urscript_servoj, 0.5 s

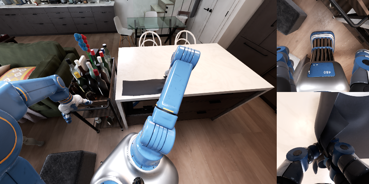R joints 71 36 0 71 -8 54 -111, 198 -710 83, -1 0 -100, 72 69 0, 0, tips 0 -10 115, 16 8 119, -16 8 120. L joints -52 43 -32 97 4 54 113, 447 -25 195, 0 0 -100, 0 -100 0, 115, tips 0 72 116, 15 -71 117, -15 -71 117. Torso joints 267. Camera 28 -58 684, 39 -47 -79, -77 -64 0
servoj([1.2396, 0.6236, -0.0045, 1.2463, -0.1424, 0.9501, -1.9385]) # right
rq_move(255) # right
set_thumb([0.000, -0.010, 0.115]) # right
set_index([0.016, 0.008, 0.119]) # right
set_middle([-0.016, 0.008, 0.120]) # right
servoj([-0.9033, 0.7424, -0.5646, 1.6949, 0.0678, 0.9432, 1.9645]) # left
rq_move(0) # left
set_thumb([0.000, 0.072, 0.116]) # left
set_index([0.015, -0.071, 0.117]) # left
set_middle([-0.015, -0.071, 0.117]) # left
set_torso([0.267])

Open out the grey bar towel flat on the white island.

servoj([1.3354, 0.7667, 0.0084, 1.0663, -0.1179, 0.9727, -2.0401]) # right
set_thumb([0.000, -0.002, 0.110]) # right
set_index([0.015, 0.000, 0.116]) # right
set_middle([-0.015, 0.000, 0.116]) # right
